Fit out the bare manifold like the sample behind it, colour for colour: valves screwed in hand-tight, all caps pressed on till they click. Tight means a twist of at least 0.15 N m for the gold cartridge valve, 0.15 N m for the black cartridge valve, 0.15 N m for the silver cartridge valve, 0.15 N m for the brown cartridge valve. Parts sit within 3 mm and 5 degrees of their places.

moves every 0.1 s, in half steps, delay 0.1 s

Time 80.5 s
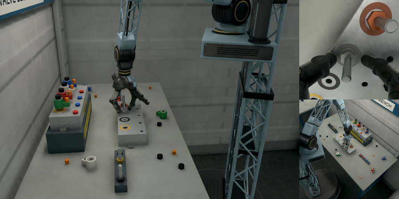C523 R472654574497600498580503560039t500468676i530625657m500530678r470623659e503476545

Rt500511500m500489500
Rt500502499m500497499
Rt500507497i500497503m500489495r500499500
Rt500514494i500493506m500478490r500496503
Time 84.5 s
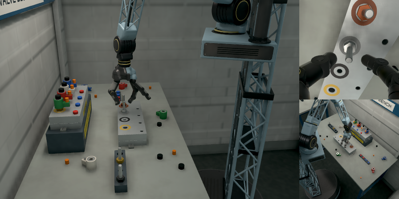C523 R472641574497600498591504541042t500466676i530622659m500532678r470622660e509468543

R503472448499468498500t500501500i500502498m500499500r500502498e538484463
R504488414501448498500t500505500m500495500
R503496392502430499500
R503500377502420499500t500505500m500495500
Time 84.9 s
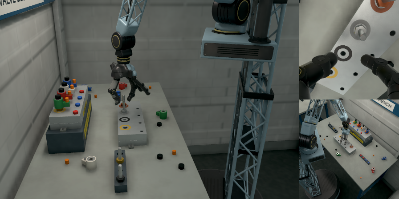C523 R472636561498600498575503566038t500468676i530625657m500530678r470624657e517463537

R505500370500414500500t500502500m500498500
R507502368500410500500t500505499i500498502m500492498r500499501
R507502368500410500500t500501500i500500501m500499500r500501500
R508500366500412500500t500502499m500498499e540514448
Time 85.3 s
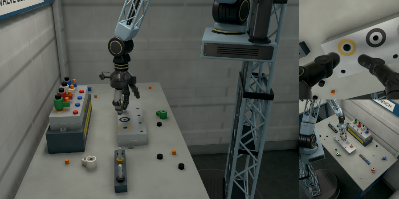C523 R473636534500600498521502598028t500473676i530624657m500524678r470624657e525464527

R511498363500412500500t500507498i500496503m500491497r500496504
R512498365500412500500t500499500i500499500m500501500r500499501
R509496367500412500500t500503499i500500499m500495499r500499500
R507496368500412500500t500498501i500503497m500504502r500503497
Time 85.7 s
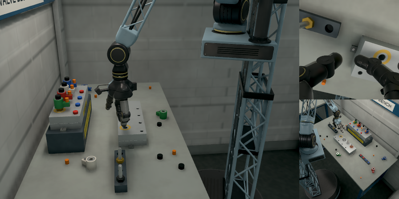C523 R475636505501600499457501590021t500476675i530619662m500520676r470622659e534467516

R508496366498412501500i500506495
R506496366498412501500
R505494370498412501500
R506500374498416501500e507538471
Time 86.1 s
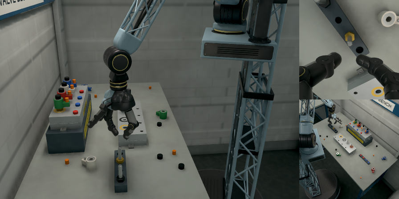C523 R477635477501600501411501545025t500474675i530623659m500523678r470625657e538473509

R506508381499422502500
R506522403499440502500
R502532429498460501500
R501536463498480501500
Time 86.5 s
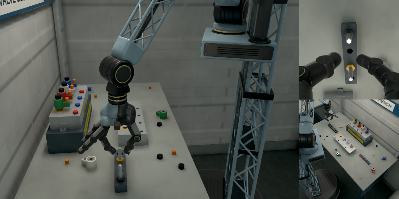C523 R478638454500600501400500495025t500474676i530624657m500523678r470625657e539482503

R500532485498492501500
R501520498
hold
hold
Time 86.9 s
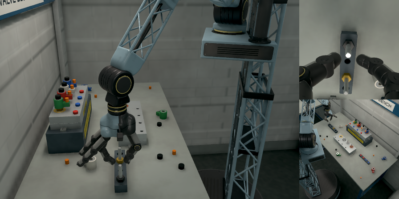C523 R478644450500600501401500488025t500474676i530624657m500523678r470625657e537489501

hold
R501506504
R501512504498502501500
R501520504
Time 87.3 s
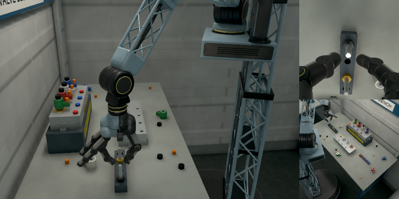C523 R478644451500600500401500489025t500474676i530624657m500523678r470625657e537489501

R501522502
R502524501
R502520499t500501500m500499500
R500514500t500504500m500496500
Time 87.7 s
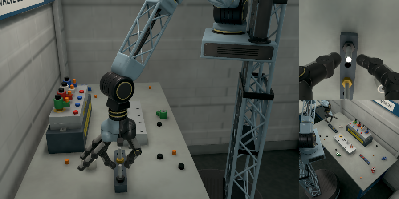C523 R478649451500600500401500490025t500474676i530624657m500523678r470625657e535491500

R500508500
R501504502t500504500m500496500
R501502502t500504500m500496500
Rt500504500m500496500
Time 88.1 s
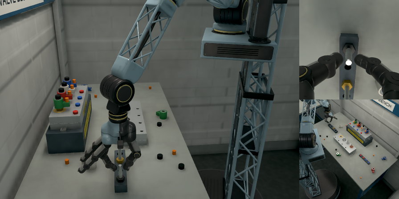C523 R478651451500600500401500490017t500478675i530624657m500519678r470625657e535493500

Rt500504500m500496500
Rt500504500m500495500
Rt500499500
R500496500t500502499m500496498r500499501
R501484502t500507497i500497503m500488495r500494505
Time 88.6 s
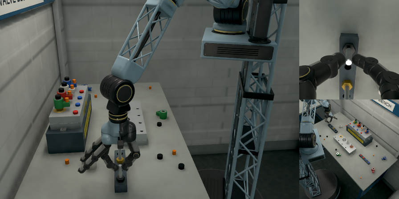C523 R478651451500600500401500490010t500481676i530624657m500515678r470625657e535493500

R501468502500498500500t500514495i500493506m500481491r500493506
R501448502500492500500t500514494i500491508m500481491r500492506
R501434504500484500500t500514494i500492506m500481491r500492506
R501428518500466500500i500492506m500480491r500492506
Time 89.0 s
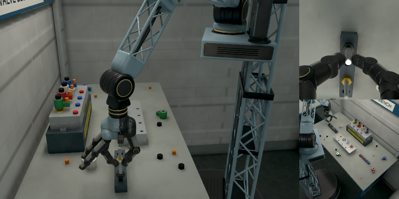C523 R478645451500600500401500487007t500482675i530619662m500513677r470618662e536489501

R499428535500448500500t500513495i500493505r500492505
R497436561500432500500r500492505
R499448581502422499500r500492505
R499460599502414499500i500501499r500492505
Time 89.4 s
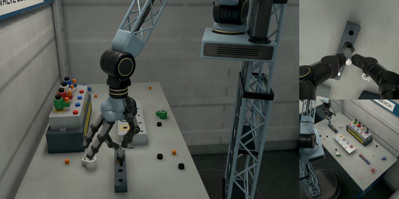C523 R478631458499600499411499454007t500483675i530607671m500513677r470608669e534474511

R498468610501410498500r500492505
R494478619501408498500r500492504
R491484622502406499500e455456597
R493490622500406500500e457464596
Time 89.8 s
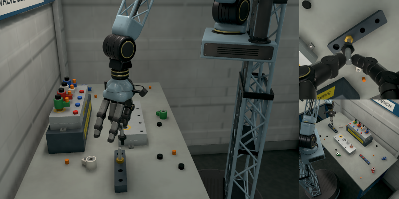C523 R477624480500600499458499409007t500483675i530603673m500513677r470599674e525461530

R494494619500410500500r500497501
R494498619502412499500
R494500617502412499500
R495500613502414499500
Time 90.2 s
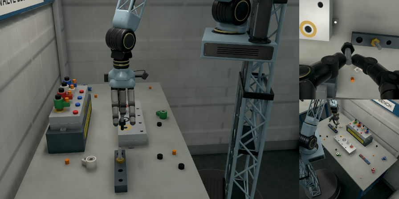C523 R476623505499600499524499403007t500483675i530603673m500513677r470595676e517454550

R496502613502414499500
R496504613500416500500
R497508615499414498500
R498518618500412500500
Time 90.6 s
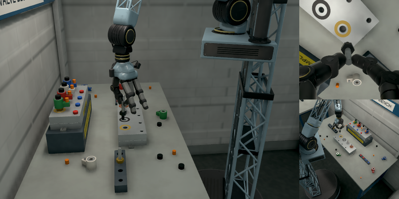C523 R475623529499600499577500436007t500483675i530603673m500513677r470594676e510452572

R498530610500414500500
R499544583500428500500
R500548554502448499500
R500542525500468500500
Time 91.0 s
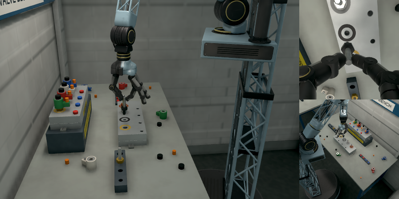C523 R475629551500600499600500492007t500483675i530603673m500513677r470594676e503455592

R500528508500484500500
R501512502
hold
hold
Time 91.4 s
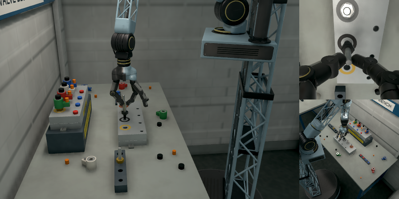C523 R475636555501600499600499508007t500483675i530603673m500513677r470594676e499460593

hold
hold
hold
R500502500
R499506498
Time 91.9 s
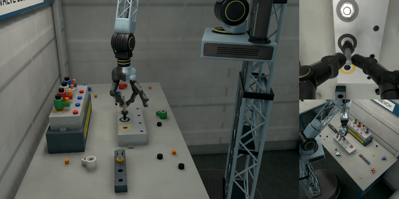C523 R475636554500600499600500507007t500483675i530603673m500513677r470594676e499460593

R499508498
R500508500
R500508500
R500510500
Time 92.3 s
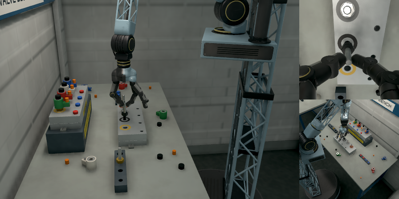C523 R475638554501600499600500507007t500483675i530603673m500513677r470594676e498461592

R500510500
R500510500
R498508501
R498508501
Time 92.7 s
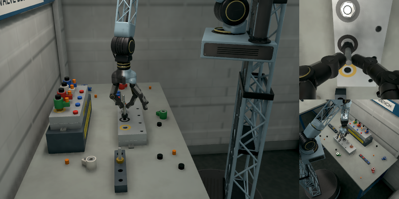C523 R474640554500600499600500507007t500483675i530603673m500513677r470594676e497463590

R498508501
R499510502
R499508502
R499508502
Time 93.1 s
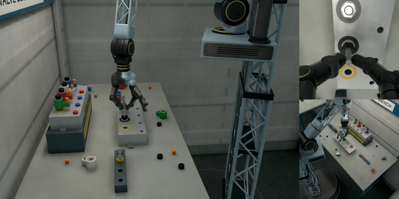C523 R474642554501600499600499507007t500483675i530603673m500513677r470594676e496465590

R500510500
R500498500
hold
hold
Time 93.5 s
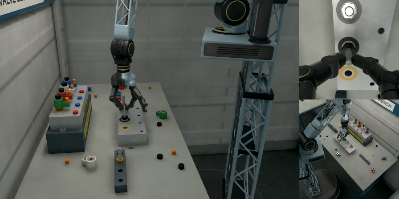C523 R474642554500600499600500507007t500483675i530603673m500513677r470594676e496465590

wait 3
R500500500
R500502500
R500506500
R500510500
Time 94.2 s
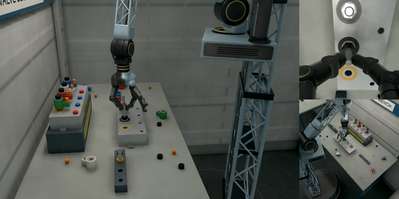C523 R474642554501600499600500507007t500483675i530603673m500513677r470594676e496465590

R498512501
R498514501
R500498500
R500498500
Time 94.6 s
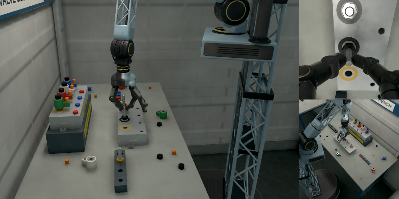C523 R474643554500600499600500507007t500483675i530603673m500513677r470594676e496465589

hold
hold
hold
hold
R500500500501510502500t500518492m500472486r500501500
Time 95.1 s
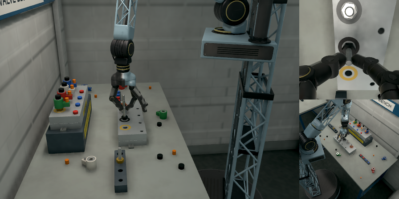C523 R474643554501600499600499507007t500483675i530603673m500513677r470594676e496465590

R500502500501526502500t500520491m500470484
R499502498500562500500
R499502498500598500500r500499500
R498502499500618500500
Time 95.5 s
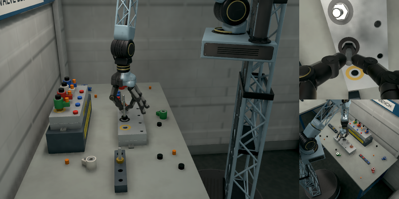C523 R474643554500600499597500476006t500484675i530603674m500513677r470596676e497464586

R498502499500622500500
R496502501500622500500
R496502501500622500500
R496502499502622499500
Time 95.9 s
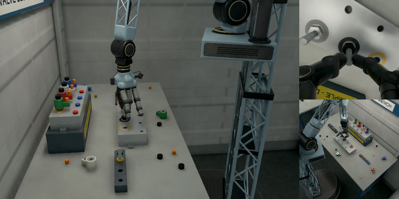C523 R474643554500600499543499410006t500484675i530603674m500514677r470594676e500463576

R496502501502622499500
R494502502500622500500
R497502503500622500500
R497502503500622500500
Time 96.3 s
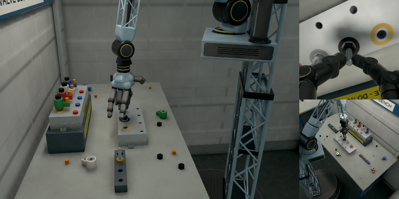C523 R474643554500600500457499410006t500484675i530603674m500513677r470594676e502462567

R497502503500622500500
R497502505500620500500e514504457
R497502505500620500500
R497502505500622500500
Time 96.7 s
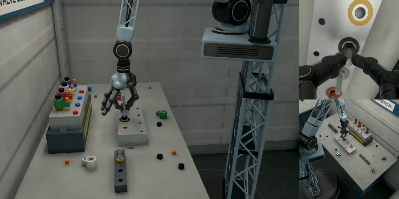C523 R474643554500600499403499476006t500484675i530603674m500513677r470594676e505462560

R498502507500622500500
R500502506499622498500
R500502506499622498500
R502502506502620499500
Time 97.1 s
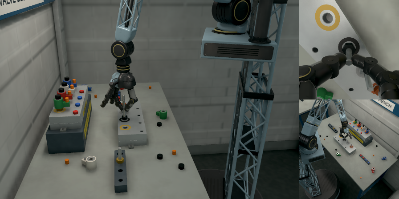C523 R473643554500600499420500560006t500484675i530603674m500513677r470594676e508463551

R502502506502616499500
R502502506500610500500
R502502506500606500500
R503502503500600500500
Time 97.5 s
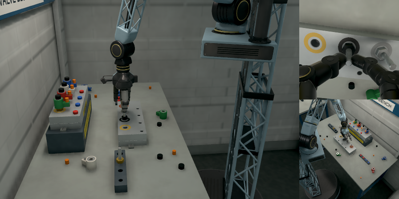C523 R473643554500600499490501599006t500483675i530603674m500513677r470594676e513466540

R502502501500596500500e525524444
R503502503500594500500
R502502501500592500500
R502502501500592500500
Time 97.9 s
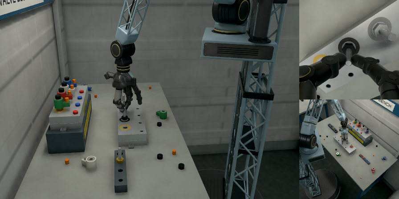C523 R473643555500600499557501582006t500483675i530603674m500513677r470594676e518470529

R501502502499590498500
R500502500499588498500e519524462
R502502499500586500500
R502502499500572500500t500511495i500503498m500483493
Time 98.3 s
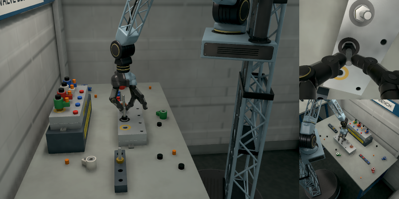C523 R474643555500600499595500531006t500484675i530603674m500513677r470594676e522474522

R500502500500544500500t500501500i500501500m500498500
R500502500500520500500t500499500m500501500
Rt500499500
Rt500499500
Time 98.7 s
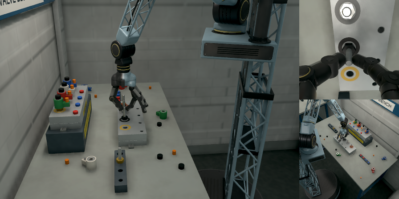C523 R474643555500600499600500502010t500482675i530603674m500515678r470594676e524476519

R500502500500500500500t500499500i500498501m500500499
Rt500496500i500501499m500504500r500504498
Ri500501500
Ri500501500
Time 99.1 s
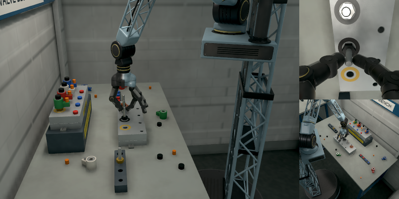C523 R474643554500600499600500502014t500480676i530602673m500517677r470596675e523476518

R500498500500498500500t500499500i500510493r500513493
R500498500500490500500i500515489m500501500r500516491
R500498500500480500500i500512491r500516490e500498500
R501500502500454500500t500499500i500511492r500514491
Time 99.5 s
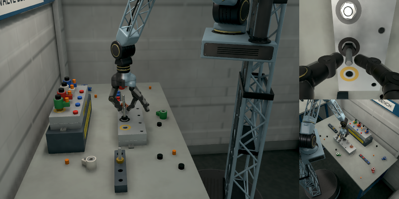C523 R474643554500600500600500507018t500478676i530610669m500519677r470609668e523476519

R500500500500428500500i500513489m500501500r500511492
R498498501500414500500r500509493e485484529
R499498502500410500500
R500500500500410500500i500505496r500504496
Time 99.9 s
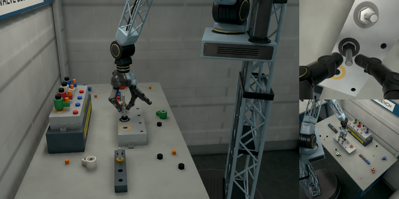C523 R474643555500600500583500556020t500477676i530620661m500520677r470621660e521473522

R498500501500410500500i500505496e482482536
R499500502500410500500
R501500502500408500500r500504496
R501498502500404500500e477480547
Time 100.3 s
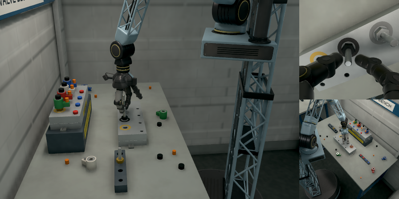C523 R473643555500600500531500595020t500477676i530624658m500520677r470621660e517470530

R500500500500402500500
R500500500500398500500
R500500500498394501500
R500498500498388499500
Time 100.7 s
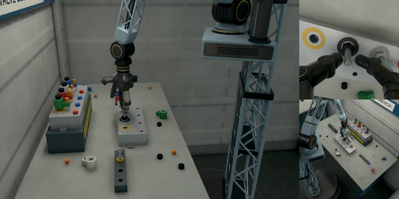C523 R473643555500600500458499591020t500477676i530623658m500520677r470621660e513466540

R502500501499386498500e481490546
R500500500500386500500
R499500498500386500500
R498498501500386500500
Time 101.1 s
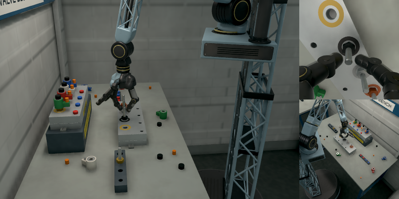C523 R473643554500600500404500529020t500477676i530623658m500520677r470621660e508464551

R501500502500386500500
R502500499500386500500
R502500499500386500500
R502500499500386500500
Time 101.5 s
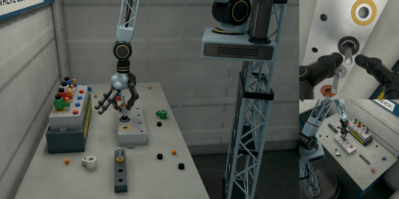C523 R473643554500600500415500447020t500477676i530623658m500520677r470621660e505463560

R502500499500386500500
R501500502500386500500
R501500502500386500500
R500500500500386500500e488502532
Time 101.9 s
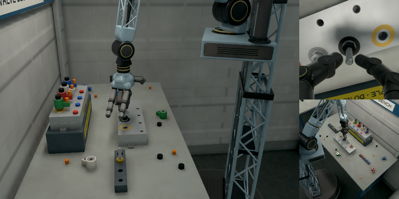C523 R473643554499600500484500401020t500477676i530623658m500520677r470621660e502462567

R500498500500386500500
R501498502500386500500
R501500502500386500500
R501500502500386500500e486506541
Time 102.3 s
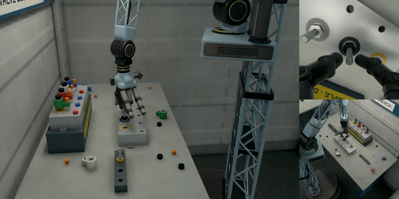C523 R474643554500600500563500423020t500477676i530623658m500520677r470621660e500463574

R500500500500386500500
R500500500500386500500
R499500502500388500500r500503497
R499500502500420500500t500504500m500497500
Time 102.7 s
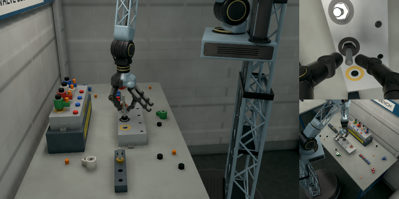C523 R474643554500600500600500496020t500477676i530623658m500520677r470621660e497464584

R501500502500460500500
R502500499500486500500t500504500m500496500
Rt500504500m500496500
Rt500504500
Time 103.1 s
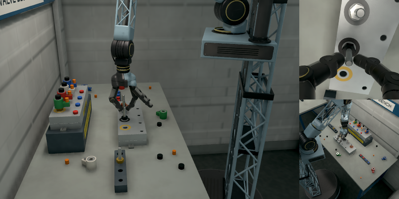C523 R474643555500600500597500526013t500481676i530623658m500517678r470620661e495466591

Rt500504500m500496500
Rt500502499m500497499
R502500499498508501500t500510496i500499501m500485494r500501499
R501500498498520501500t500517492i500495504m500474487r500498502
R501500498500554500500t500521490i500491507m500470484r500494505
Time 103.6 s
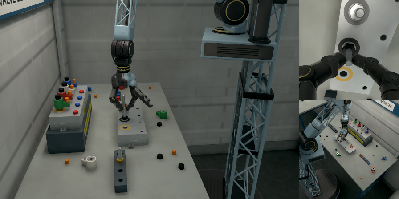C523 R474643555500600500597500523009t500483676i530623659m500515678r470620661e495466590

R501500498500590500500t500521490i500491507m500470484r500493505e515488446
R501500498500610500500i500492506r500492506
R501500498500616500500i500492505r500494504
R499500498500616500500i500492505r500494504
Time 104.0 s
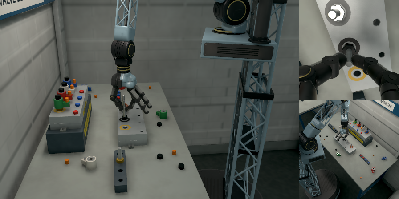C523 R474643555500600499595500468006t500484675i530614666m500513677r470612667e497464582

R499498498500616500500i500492505
R497498497500616500500t500520491i500492505r500495503
R498500499500616500500i500492504
R496500499500616500500
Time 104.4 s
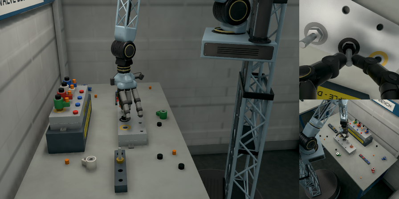C523 R474644554500600500538500407006t500484675i530604672m500513677r470607671e500463573

R496500499500616500500r500497502
R496498499500616500500i500496502
R496498501500614500500
R496498501500614500500r500500499e515500463
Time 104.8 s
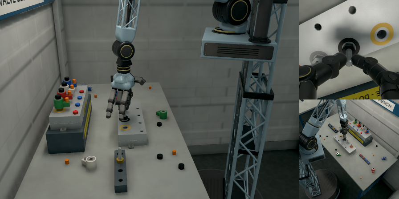C523 R474644554500600500455500411006t500484675i530598675m500513677r470603673e503463565

R497498503500616500500
R497498503500616500500i500499500r500500499
R499498502500616500500r500495502
R499498504500616500500r500493503
